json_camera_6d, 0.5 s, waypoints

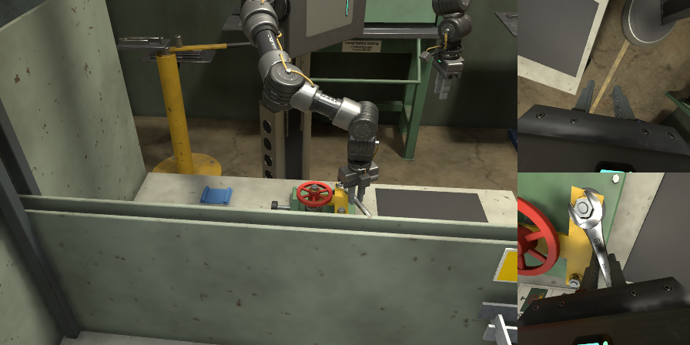R 297 81 1392, 5 80 60, 94 -24 24, 19. L 581 -256 1451, 4 80 60, -6 -60 80, 33. Camera 1019, -4 -80 -60
{"right": {"position": [0.297, 0.081, 1.392], "rotation": [-0.332, -0.555, 0.762, 0.942, -0.238, 0.237], "gripper": 0.019}, "left": {"position": [0.581, -0.256, 1.451], "rotation": [-0.998, 0.065, -0.021, -0.056, -0.597, 0.800], "gripper": 0.033}}

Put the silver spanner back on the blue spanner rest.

{"right": {"position": [0.302, 0.083, 1.386], "rotation": [-0.398, -0.537, 0.744, 0.917, -0.268, 0.297], "gripper": 0.000}, "left": {"position": [0.580, -0.256, 1.450], "rotation": [-0.997, 0.072, -0.029, -0.067, -0.596, 0.800], "gripper": 0.033}}
